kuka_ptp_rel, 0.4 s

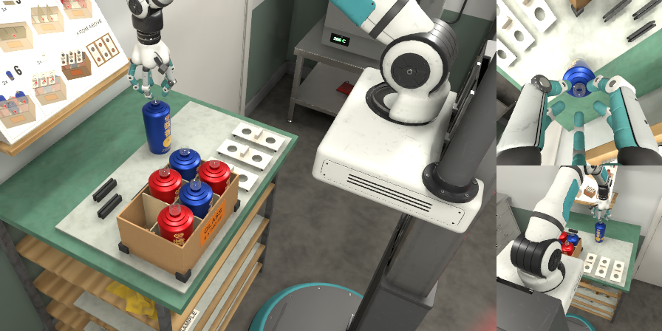R joints 4 57 74 0 49 -4, 711 -42 237, 0 0 -100, 100 0 0, 51, tips 0 -34 147, 31 -10 146, 19 27 146, -20 27 147, -32 -10 146. Torso joints 945. Base. Camera 42 810 967, 28 -67 -69, -89 -44 6

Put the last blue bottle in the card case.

PTP_REL {A1 -0.06, A2 3.30, A3 -1.08, A4 0.00, A5 -2.22, A6 0.06}
GRIP(35.6)
SET_thumb({thumb_x 0.0, thumb_y 9.7, thumb_z 0.2})
SET_index({index_x -6.3, index_y 1.7, index_z 0.0})
SET_middle({middle_x -4.5, middle_y -6.1, middle_z 0.8})
SET_ring({ring_x 4.9, ring_y -7.3, ring_z 0.8})
SET_little({little_x 6.0, little_y 1.7, little_z 0.1})
